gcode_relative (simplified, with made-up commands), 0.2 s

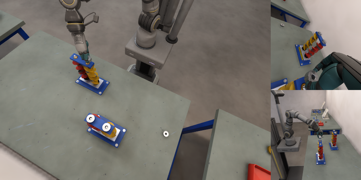R 460 -138 1044, 0 0 -100, 84 54 0, 14, tips 13 20 104, 13 56 105, 6 37 53. Base. Camera 707 188 1502, -41 -12 -90, -44 89 8

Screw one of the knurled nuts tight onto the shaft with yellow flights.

G91 G1 X0.4 Y-7.5 Z-6.9 A0.3 B-0.3 C1.0 S0.0
